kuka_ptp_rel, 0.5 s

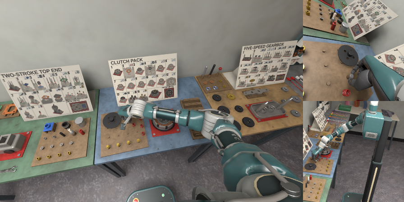R joints 45 25 -76 88 36 -47 22, 519 60 841, 1 -1 -100, 70 72 0, 4, tips 15 32 124, 16 60 125, 6 43 74, -10 40 66, -21 39 59. Torso joints 815. Base. Head -11 53. Camera 127 -17 1528, 59 -11 -80, -19 -98 0

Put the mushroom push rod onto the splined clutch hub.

PTP_REL {A1 0.26, A2 0.36, A3 0.19, A4 0.92, A5 0.19, A6 -0.68, A7 0.17}
GRIP(0.0)
SET_thumb({thumb_x 0.9, thumb_y 4.0, thumb_z -0.7})
SET_index({index_x 0.8, index_y -4.7, index_z -1.5})
SET_middle({middle_x 0.0, middle_y 0.0, middle_z -2.6})
SET_ring({ring_x 0.1, ring_y 0.0, ring_z -2.1})
SET_little({little_x -0.3, little_y 0.0, little_z -2.0})
